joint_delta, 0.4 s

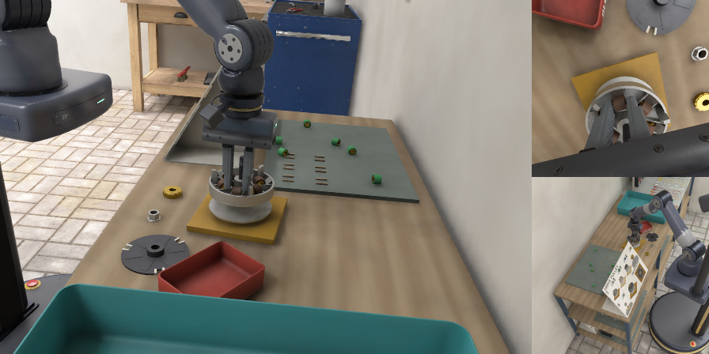R joints 13 56 73 0 51 72, 573 -123 89, -1 0 -100, -100 -9 1, 19. Torso joints 587. Base. Camera 796 -797 445, -22 87 -44, 96 28 7

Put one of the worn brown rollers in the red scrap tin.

R502507501500492499501
